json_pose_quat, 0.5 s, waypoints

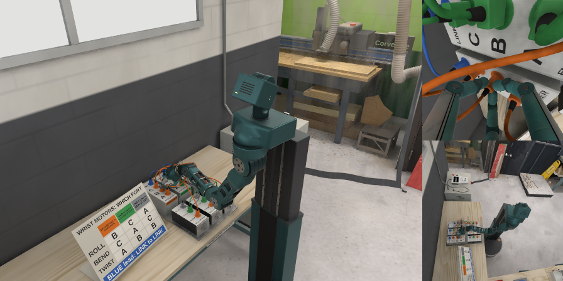R 152 -599 143, 43 -44 -79, 33 89 -32, 13, tips 0 -17 152, 8 5 148, -15 9 152. Base. Camera 852 757 1252, -54 -69 -48, -78 62 -2
{"arm": {"position": [0.152, -0.599, 0.143], "rotation": [0.256, 0.120, 0.937, -0.204], "gripper": 0.013, "thumb": [0.000, -0.017, 0.152], "index": [0.008, 0.005, 0.148], "middle": [-0.015, 0.009, 0.152]}, "base": [0.000, 0.000, 0.000]}

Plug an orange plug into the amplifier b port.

{"arm": {"position": [0.153, -0.599, 0.134], "rotation": [0.256, 0.121, 0.938, -0.202], "gripper": 0.000, "thumb": [0.000, -0.002, 0.144], "index": [-0.001, -0.001, 0.142], "middle": [0.005, -0.003, 0.140]}}
